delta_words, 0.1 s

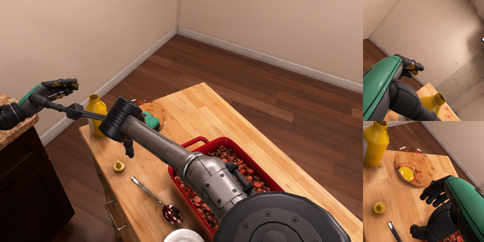R -71 518 415, 0 100 0, 20 0 98, 50, tips 15 14 124, 21 80 125, 4 79 125, -12 80 122, -28 82 109. L -286 516 581, 100 3 8, 7 13 -99, 96, tips 15 9 124, 21 -102 125, 4 -102 125, -13 -103 122, -28 -102 104. Camera 675, 7 71 70, 100 -9 0

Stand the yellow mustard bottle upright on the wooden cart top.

done
